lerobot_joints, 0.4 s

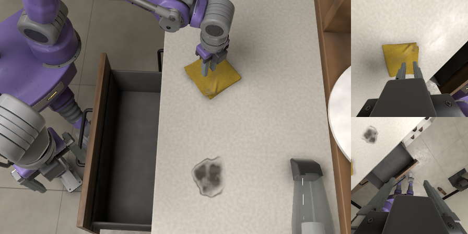R joints -18 10 61 -2 83 19, 425 -39 1196, 0 0 -100, 0 -100 0, 80. L joints 33 11 106 4 84 -38, 375 434 958, 0 0 -100, -9 -100 0, 19. Torso joints 288. Camera 698 6 1899, -27 26 -93, 67 74 1
{"right_j1.pos": -18.5, "right_j2.pos": 10.0, "right_j3.pos": 60.7, "right_j4.pos": -2.5, "right_j5.pos": 82.6, "right_j6.pos": 18.6, "right_grip.pos": 100, "left_j1.pos": 33.0, "left_j2.pos": 11.3, "left_j3.pos": 105.7, "left_j4.pos": 4.0, "left_j5.pos": 83.5, "left_j6.pos": -38.2, "left_grip.pos": 23, "t1.pos": 287.8}

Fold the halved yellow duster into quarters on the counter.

{"right_j1.pos": -18.4, "right_j2.pos": 10.1, "right_j3.pos": 60.7, "right_j4.pos": -2.5, "right_j5.pos": 82.6, "right_j6.pos": 18.6, "right_grip.pos": 100, "left_j1.pos": 28.5, "left_j2.pos": 17.5, "left_j3.pos": 110.9, "left_j4.pos": 3.6, "left_j5.pos": 83.1, "left_j6.pos": -33.7, "left_grip.pos": 15, "t1.pos": 287.8}
